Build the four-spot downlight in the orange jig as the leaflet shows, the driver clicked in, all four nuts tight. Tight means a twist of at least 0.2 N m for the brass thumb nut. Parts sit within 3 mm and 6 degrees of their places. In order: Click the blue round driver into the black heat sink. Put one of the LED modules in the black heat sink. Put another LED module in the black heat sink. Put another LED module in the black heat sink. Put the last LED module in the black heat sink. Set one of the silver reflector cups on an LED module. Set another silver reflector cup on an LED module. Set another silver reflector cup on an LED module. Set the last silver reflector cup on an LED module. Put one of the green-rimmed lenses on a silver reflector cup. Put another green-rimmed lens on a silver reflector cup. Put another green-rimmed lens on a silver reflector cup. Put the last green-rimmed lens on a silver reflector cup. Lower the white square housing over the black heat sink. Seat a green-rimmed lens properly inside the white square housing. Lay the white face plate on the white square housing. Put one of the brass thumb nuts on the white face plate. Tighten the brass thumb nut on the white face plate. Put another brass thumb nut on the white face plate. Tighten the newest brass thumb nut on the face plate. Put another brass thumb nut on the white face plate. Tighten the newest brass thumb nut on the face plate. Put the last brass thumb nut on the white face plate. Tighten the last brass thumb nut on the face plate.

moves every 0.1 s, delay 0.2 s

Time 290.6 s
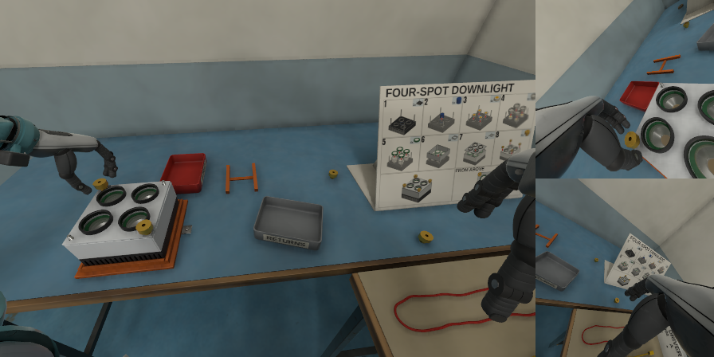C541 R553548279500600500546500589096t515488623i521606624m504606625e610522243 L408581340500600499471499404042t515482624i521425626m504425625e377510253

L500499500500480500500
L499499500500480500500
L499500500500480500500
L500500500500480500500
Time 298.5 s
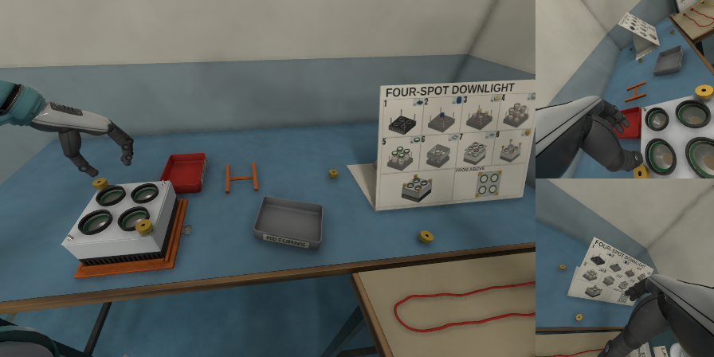C541 R589528300500600500546500589096t515488623i521606624m504606625e616511225 L424569341500600499426499433045t515483624i521423626m504423625e374522263

R499500500 L557493501
L557495502
L557496502
R500500500 L552497501
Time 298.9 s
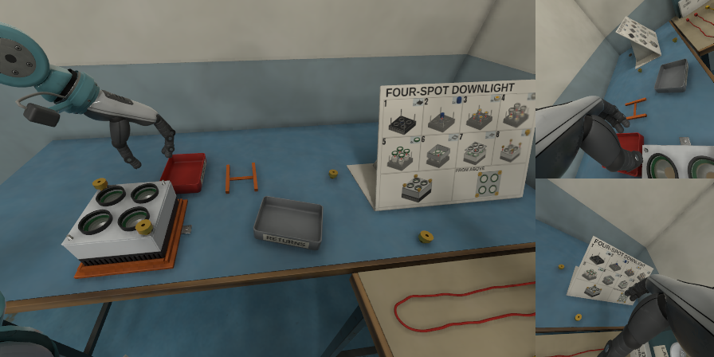C541 R589528300500600500547500588096t515488623i521606624m504606625e616511225 L445566341499600499426499433045t515483624i521423626m504423625e376523274

L546498501e535573562
L545498500e545560555
L550498498e552537549
L555500496e556522543
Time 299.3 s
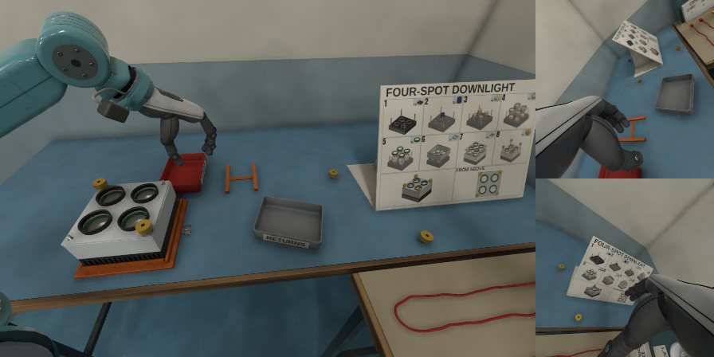C541 R589528300500600500547500588096t515488623i521606624m504606625e617511225 L466565342500600499426500433045t515483624i521423626m504423625e385545298

L557502496
L557502496
L556504494
L556505493
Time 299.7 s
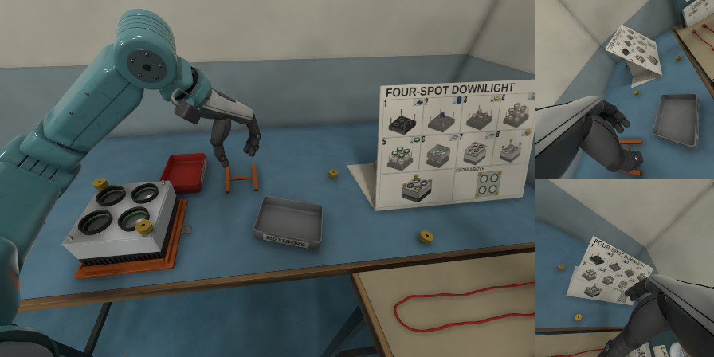C541 R589528300500600500547500588096t515488623i521606624m504606625e616511225 L489566341500600499426499433045t515483624i521423626m504423625e408557317

L555505494
L555504494
L554505492
L554506491
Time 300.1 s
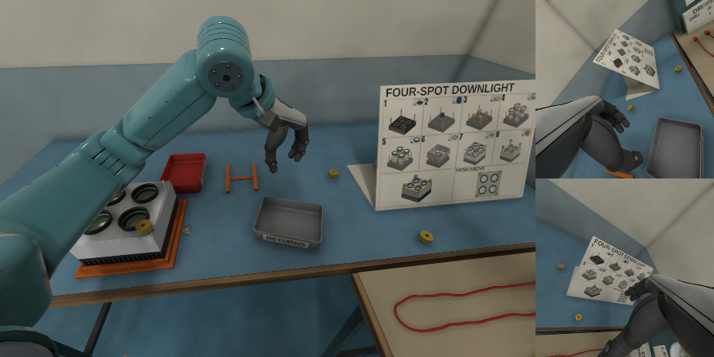C541 R589528300500600500547500588096t515488623i521606624m504606625e616511225 L512567338499600499426499433045t515483624i521423626m504423625e432560325

L554507491
L554509491
L553511491
L552512491
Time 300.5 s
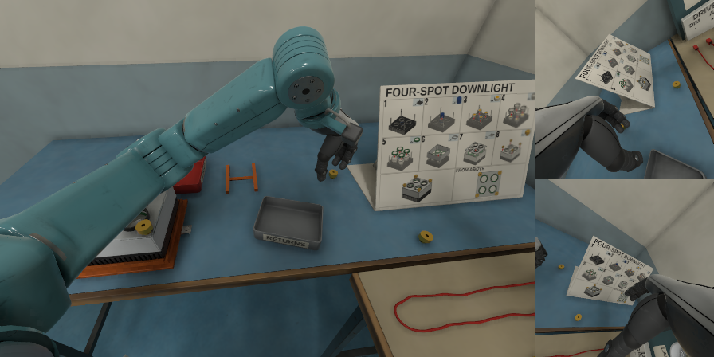C541 R589528300500600500547500588096t515488623i521606624m504606625e616511225 L538570334499600499426499433045t515483624i521423626m504423625e458559326

L552512490
L552514488e540496485
L552517486e539497483
L550520485e537496481
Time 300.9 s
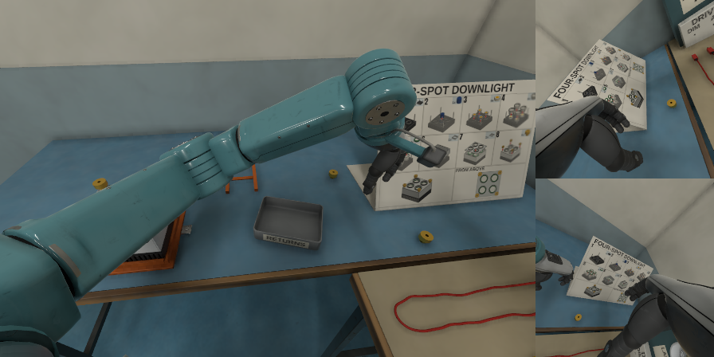C541 R589528300500600500547500588096t515488623i521606624m504606625e616511225 L561576330499600499426499433045t515483624i521423626m504423625e477558321

L548524485e533491481
L544526486e529485482
L538530487e525485483
L530532490e520490485
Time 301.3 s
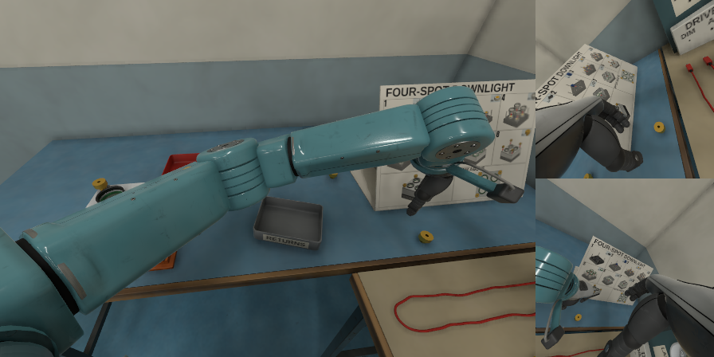C541 R589528300500600500547500588096t515488623i521606624m504606625e616511225 L581585323499600500426499433045t515483624i521423626m504423625e492553312

L518530495e512496490
L508524499e504501496
L502515501e499503500
L499508501e498503502
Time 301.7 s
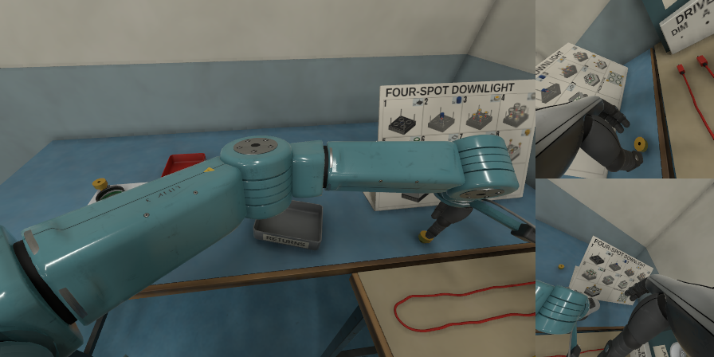C541 R589528300500600500547500588096t515488623i521606624m504606625e616511225 L589596321499600500426499433045t515483624i521423626m504423625e498551308

L499503501
hold
hold
L500506501
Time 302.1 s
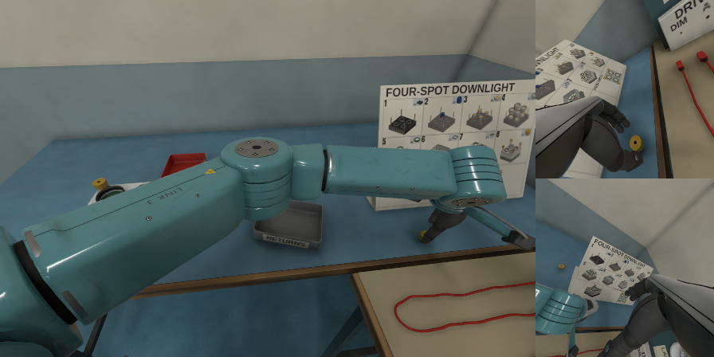C541 R589528300500600500547500588096t515488623i521606624m504606625e616511225 L589599321500600500426500433045t515483624i521423626m504423625e498551308

L499511501
L499514501
L500513500t500497500i500503500m500503500
L500509500t500491500i500509500m500508500
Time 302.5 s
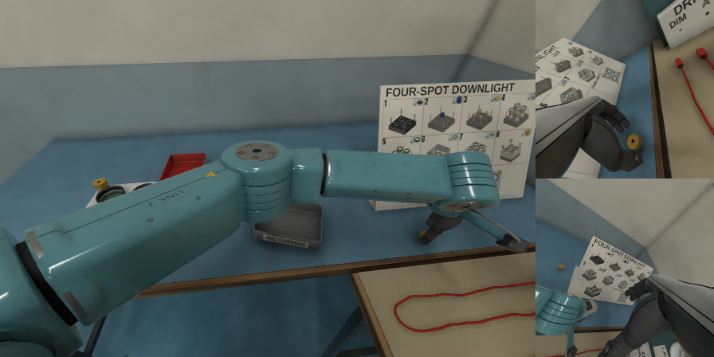C541 R589528300500600500547500588096t515488623i521606624m504606625e616511225 L589602321500600499426500433045t515483624i521423626m504423625e497553307

L500505500t500488500i500513500m500512500
Lt500489500i500512500m500512500
L500502500t500498499i500503499m500501499
Lt501494498i499505498m500501499
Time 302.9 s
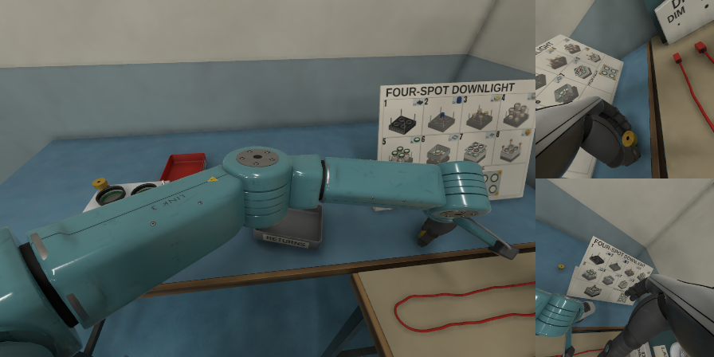C541 R589528300500600500547500588096t515488623i521606624m504606625e616511225 L589605321500600500426500433023t515473624i521435626m504434625e497555307

Lt501491497i499506498m500501499
Lt500495499i500503499m500501500
Li500504499m500501500
hold
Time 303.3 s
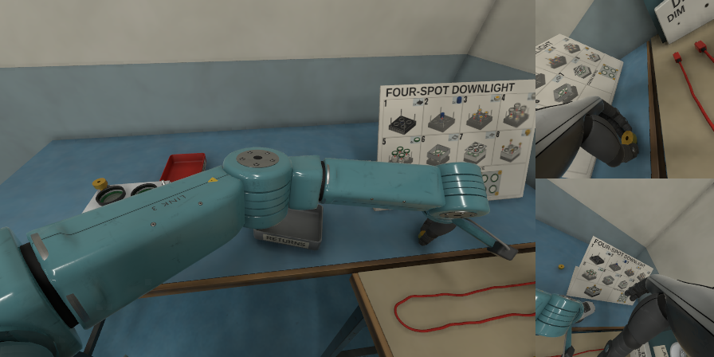C541 R589528300500600500547500588096t515488623i521606624m504606625e616511225 L589606321500600500426500433020t515470623i521436625m504435624e498555307

L498491501t501495499i500505499
L495476503500499500500t501494499m500501500
L487464506500498500500e488476514
L475460510500497500500t501494499i499506499e478469522
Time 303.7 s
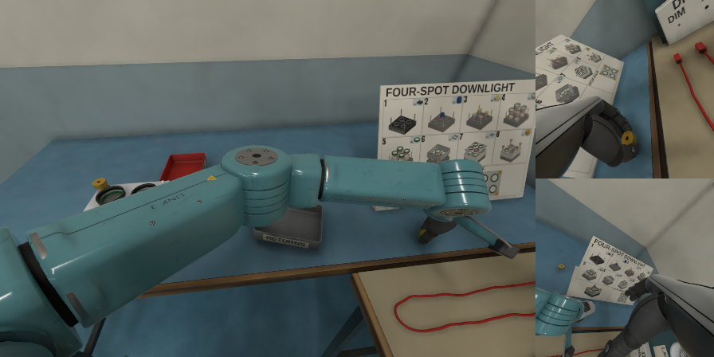C541 R589528300500600500547500588096t515488623i521606624m504606625e616511225 L589603321500600499426500433020t515471624i521436625m504436624e497554307

L464462514500496500500t501493498i499507498m500502499e468473526
L458466517500496500500t501491498i499508498e462481526
L454471519500496500500t501489497i500509497m500503499e459486524
L450476519499496501500t501488497i500510497
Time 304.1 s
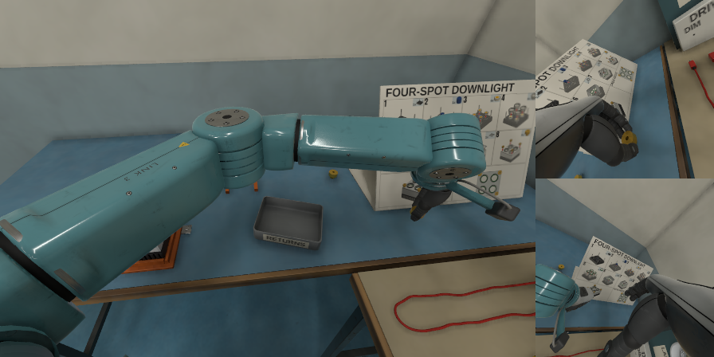C541 R589528300500600500547500588096t515488623i521606624m504606625e616511225 L577587326501600500429501430019t515470624i521436625m504436624e489544316

L448480518499496501500t502487497
L448482516500496501500t502486496i499511497m500503499
L447484515500496501500m500504499
L446485515499496501500
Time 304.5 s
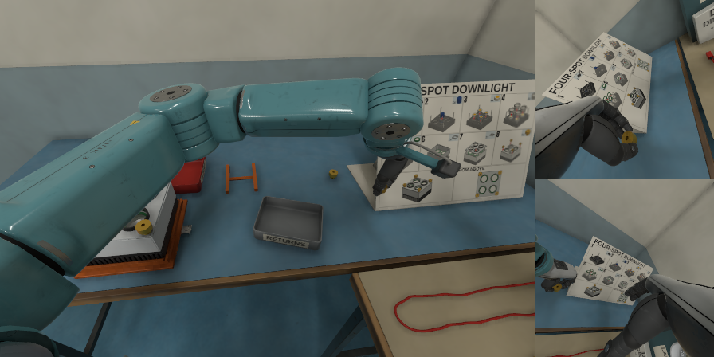C541 R589528300500600500547500588096t515488623i521606624m504606625e616511225 L557577333501600500433501426017t515469624i522437625m504437624e470540325

L444487515499496501500
L443489514500496500500
L444491512500496500500
L445493511499496501500
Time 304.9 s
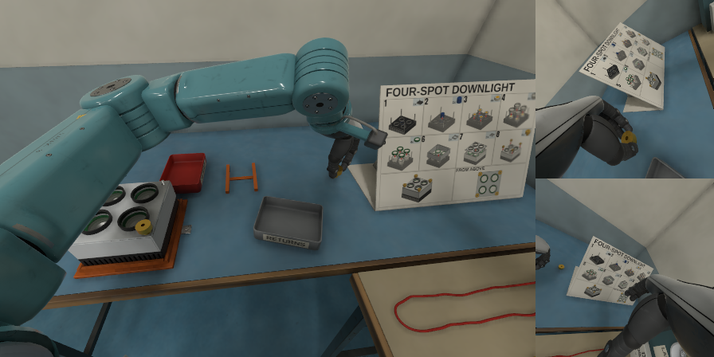C541 R589528300500600500547500588096t515488623i521606624m504606625e616511225 L534571339501600500437500422017t515469624i522437625m503437624e449538329

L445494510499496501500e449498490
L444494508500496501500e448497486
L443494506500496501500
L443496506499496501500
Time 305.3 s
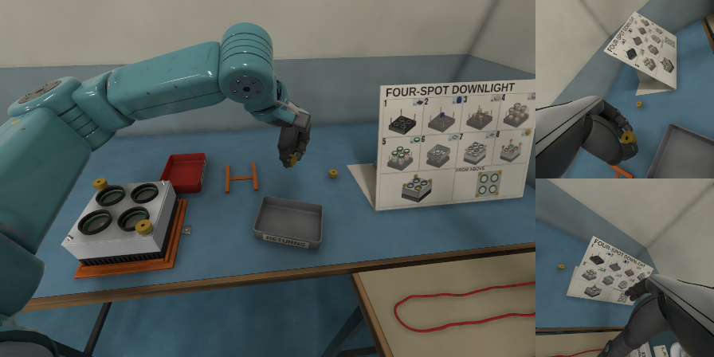C541 R589528300500600500547500588096t515488623i521606624m504606625e616511225 L510568343501600500442501419017t515469624i522437625m503437625e427539326

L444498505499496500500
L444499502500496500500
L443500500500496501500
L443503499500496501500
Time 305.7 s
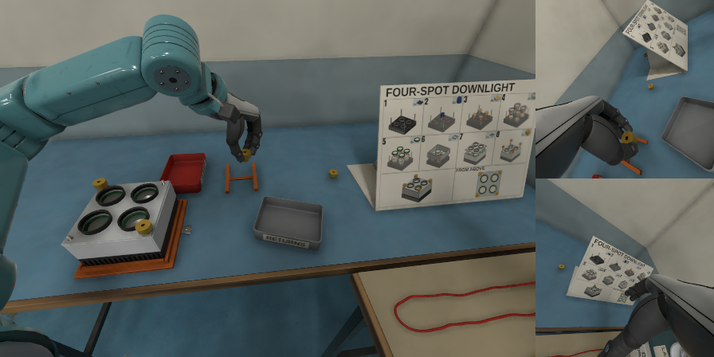C541 R589528300500600500547500588096t515488623i521606624m504606625e616511225 L486567345501600500447501415017t515469624i522437625m503437625e406539317

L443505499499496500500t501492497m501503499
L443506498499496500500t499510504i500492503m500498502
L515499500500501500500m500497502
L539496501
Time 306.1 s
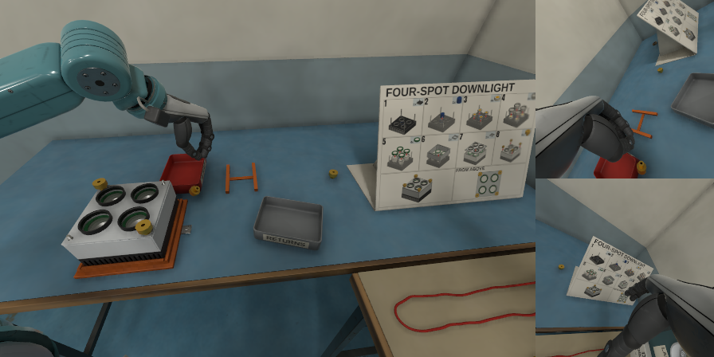C541 R589528300500600500547500588096t515488623i521606624m504606625e616511225 L459569345501600500452500412002t516459621i521445623m504440624e383540295

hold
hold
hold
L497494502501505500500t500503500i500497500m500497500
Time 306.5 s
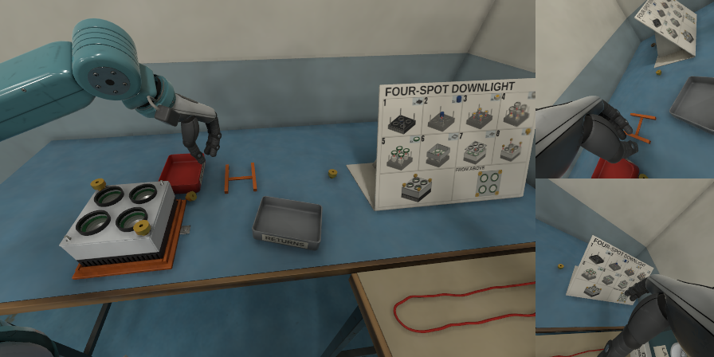C541 R588528300500600500547501588096t515488623i521606624m504606625e616511225 L469568345500600500450500413015t515468624i521438626m504438625e389540303

L492490503500510500500t500508500i500492500m500493500
L485494504500515500500
L482502506500518500500
L481508508500519500500
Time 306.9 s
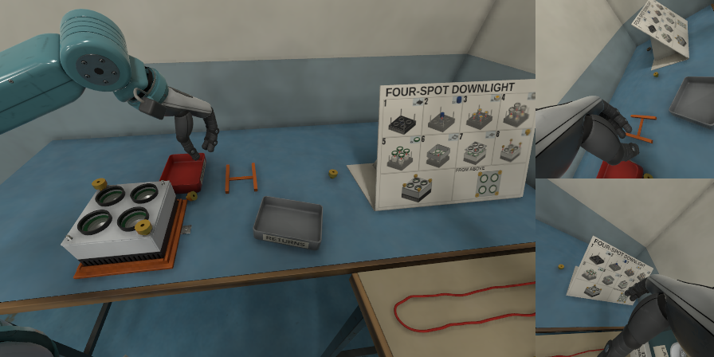C541 R589528300500600500547500588096t515488623i521606624m504606625e616511225 L466565346501600500442501418024t515473625i521433626m504433625e388540301

L482510507500519500500
L483513505500520500500
L484515504500520500500
L485517504501519500500
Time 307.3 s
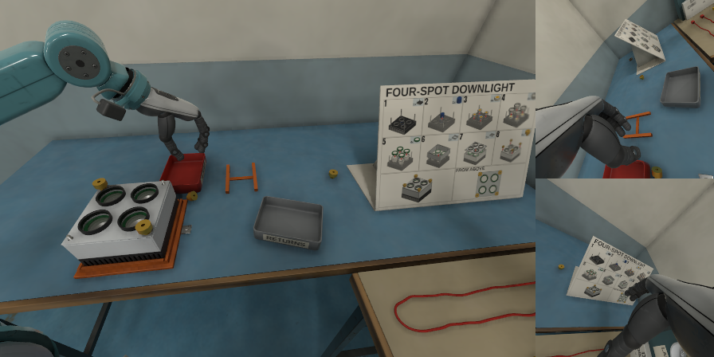C541 R589528300500600500547500588096t515488623i521606624m504606625e616511225 L459568349501600500422501438030t515476625i521430626m504431625e383540295

L486517505501519501500
L488518505500520501500
L490519504500520500500
L491521503500520500500
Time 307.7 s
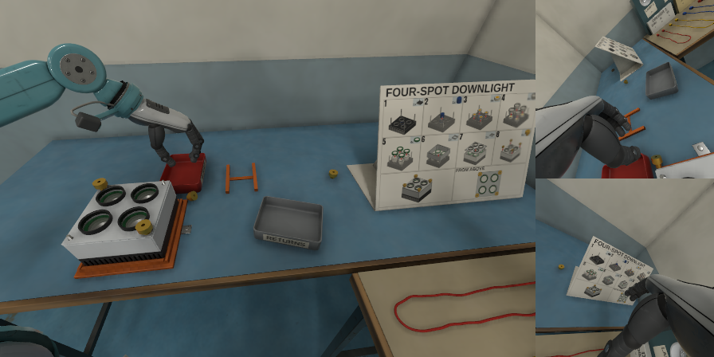C541 R589528300500600500547500588096t515488623i521606624m504606625e616511225 L452576351500600501406501466030t515476625i521430626m504431625e381541293

L493521503500519501500
L495520503500518501500
L496519501500517500500
L497517500500514500500
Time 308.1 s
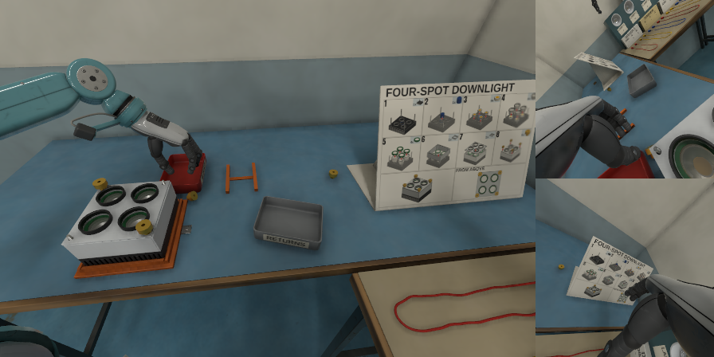C541 R589528300500600500547500588096t515488623i521606624m504606625e616511225 L449584352500600500401500490030t515476625i521430626m504431625e383542295

L499514500501509500500
L500510500500504501500
L500506500
L500503500500500500500
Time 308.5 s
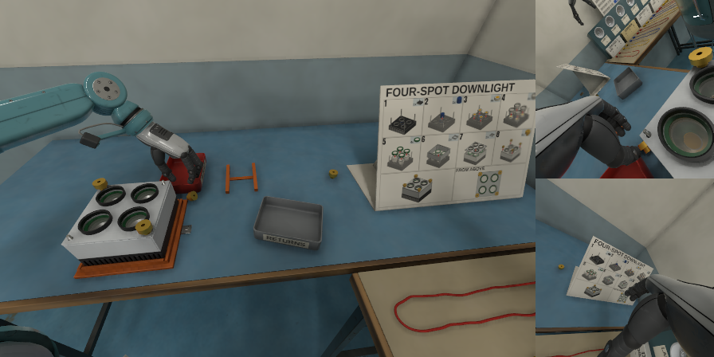C541 R589528300500600500547500588096t515488623i521606624m504606625e616511225 L448591352500600501400500507030t515476625i521430626m504431625e385544298

hold
L500500500
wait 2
L500511500
L501520500
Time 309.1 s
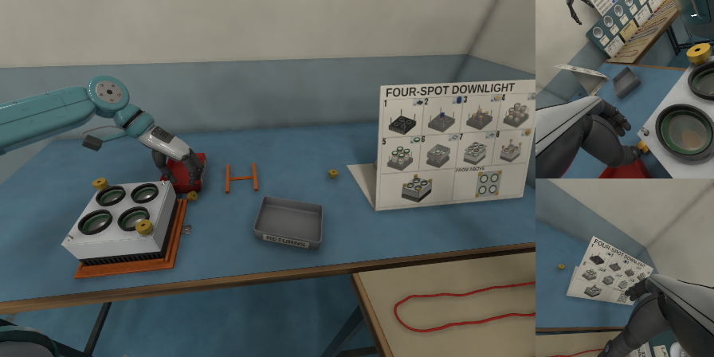C541 R589528300500600500547500588096t515488623i521606624m504606625e616511225 L448592352500600501400500507030t515476625i521430626m504431625e385544298

L501523500
L500519500
L499514500
L498510500
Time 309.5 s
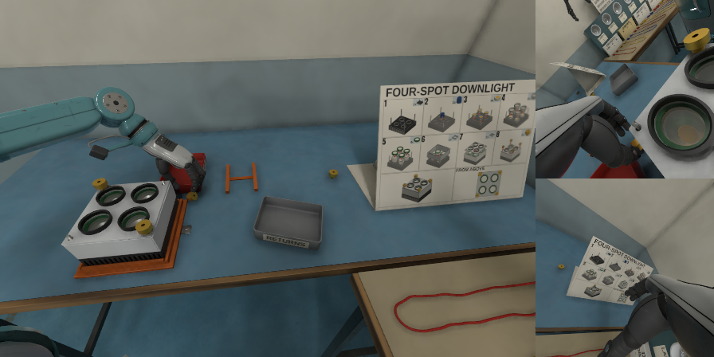C541 R589528300500600500547500588096t515488623i521606624m504606625e616511225 L448598352500600500400500507030t515476625i521430626m504431625e385545298

L497505500
L496502500
L495499501
L495498501
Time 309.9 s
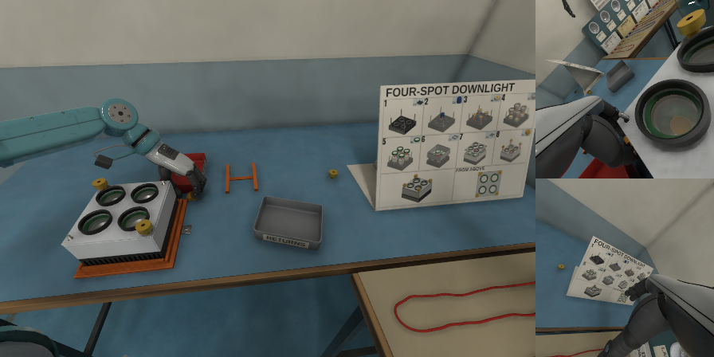C541 R589528300500600500547500588096t515488623i521606624m504606625e616511225 L448603352500600500400500507030t515476625i521430626m504431625e385545298

L496498501
L497498500
L498499500
hold
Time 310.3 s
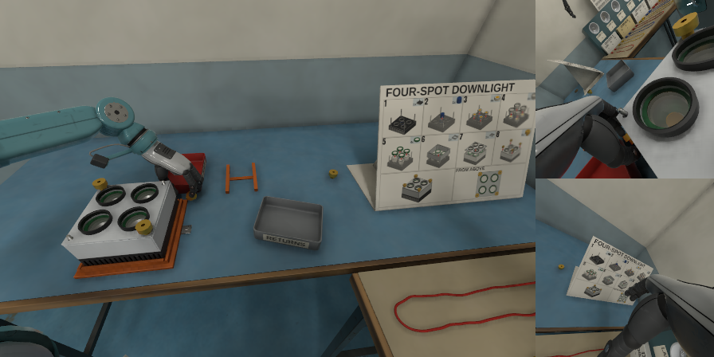C541 R589528300500600500547500588096t515488623i521606624m504606625e616511225 L446602352500600501400500507030t515476625i521430626m504431625e385545297

hold
L497500501
L495500501
L493500501
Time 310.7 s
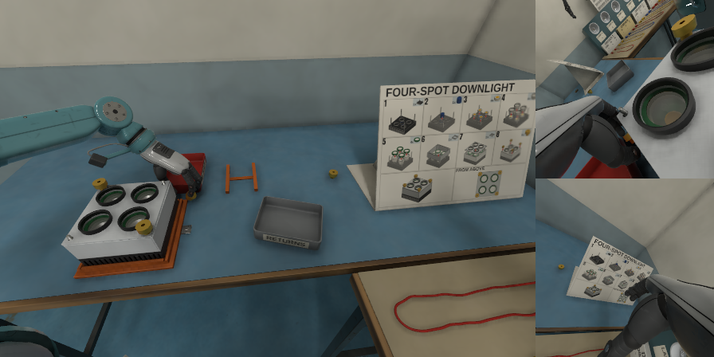C541 R589528300500600500547500588096t515488623i521606624m504606625e616511225 L445602352500600501400500507030t515476625i521430626m504431625e385545297

L493501500
L493501501
L494501501
L496500501
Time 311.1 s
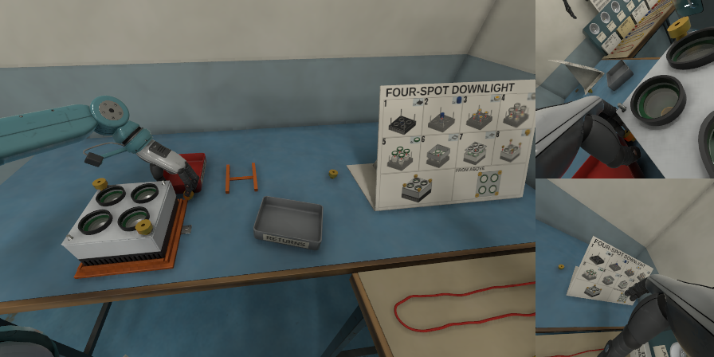C541 R589528300500600500547500588096t515488623i521606624m504606625e616511225 L443602353501600501400500507030t515476625i521430626m504431625e384545297

L499499500t500502500i500498500m500497500
L504498500500499500500t500505500i501495500m500495500
L510497500500497500500i500496500m500495500
L513496500500496500500
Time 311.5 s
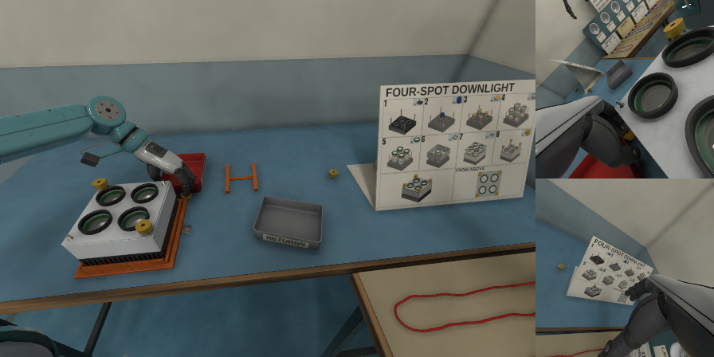C541 R589528300500600500547500588096t515488623i521606624m504606625e616511225 L441602353500600500400500507031t515476625i521430626m504430625e384544296

L512496500500497500500
L507497500
L503499500
hold
